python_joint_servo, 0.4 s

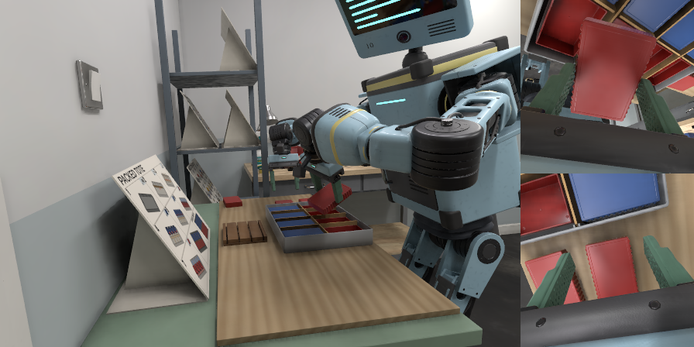R joints 84 52 -77 112 -93 77 -33, 427 -183 107, 0 31 -95, 100 1 0, 77. L joints 82 42 -71 114 -78 86 -87, 356 107 148, -30 -38 -87, 44 -87 22, 69. Torso joints 490. Base. Camera 610 909 344, -8 -98 -16, -99 9 -5
right.servo_j([1.467, 0.904, -1.340, 1.961, -1.619, 1.343, -0.569])
right.gripper.move(0.077)
left.servo_j([1.435, 0.739, -1.233, 1.986, -1.358, 1.493, -1.524])
left.gripper.move(0.069)
torso.move(0.490)
base.move(0.000, 0.000, 0.000)

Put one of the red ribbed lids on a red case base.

right.servo_j([1.512, 0.874, -1.428, 1.968, -1.755, 1.510, -0.499])
right.gripper.move(0.081)
left.servo_j([1.507, 0.692, -1.309, 2.080, -1.491, 1.608, -1.526])
left.gripper.move(0.061)
